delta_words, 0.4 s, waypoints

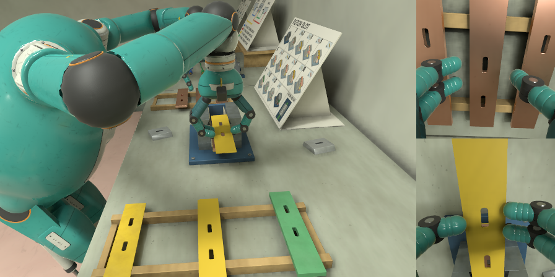R 16 302 652, 0 100 0, -100 0 -4, 33, tips 0 -26 129, 12 24 130, -12 24 130. L -45 338 1155, 0 100 0, -100 0 -4, 49, tips 0 34 145, 12 -32 147, -12 -32 147. Base. Camera 401, -2 43 90, 100 5 0

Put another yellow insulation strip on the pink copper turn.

R left 3 away 53 tipaway 0 close 2t500502499i500500500m500500500 L right 0 open 1t500501500i500500500m500500500 B500500500
